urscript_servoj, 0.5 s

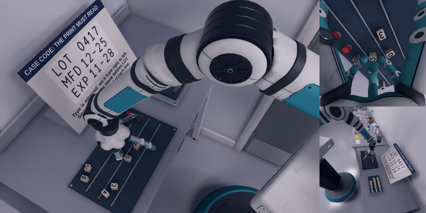R joints -33 60 83 -6 41 -77, 564 307 30, -1 -9 -100, -42 91 -7, 92, tips 0 -119 127, 112 -36 129, 13 18 147, 13 -17 94, -21 -7 146. Torso joints 855. Base. Camera 194 454 849, 41 -37 -83, -66 -75 0
servoj([-0.5733, 1.0440, 1.4441, -0.0988, 0.7132, -1.3488])
rq_move(106)
set_thumb([0.000, -0.119, 0.127])
set_index([0.112, -0.036, 0.129])
set_middle([0.013, 0.018, 0.147])
set_ring([0.013, -0.017, 0.094])
set_little([-0.021, -0.007, 0.146])
set_torso([0.855])
set_base([0.000, 0.000, 0.0000])

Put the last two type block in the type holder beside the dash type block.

servoj([-0.5731, 1.0453, 1.4428, -0.0989, 0.7132, -1.3489])
rq_move(112)
set_index([0.112, -0.037, 0.129])
set_middle([0.009, 0.013, 0.146])
set_little([-0.015, -0.005, 0.147])
